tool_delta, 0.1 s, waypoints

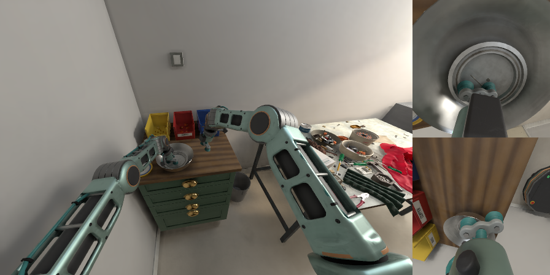R -6 518 597, -22 97 11, 52 21 -83, 40. L -206 645 591, 18 97 16, 97 -15 -19, 40. Camera 1546, 0 61 80, 100 0 0

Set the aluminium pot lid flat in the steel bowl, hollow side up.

R500500500501500500500 L500499502499500500500
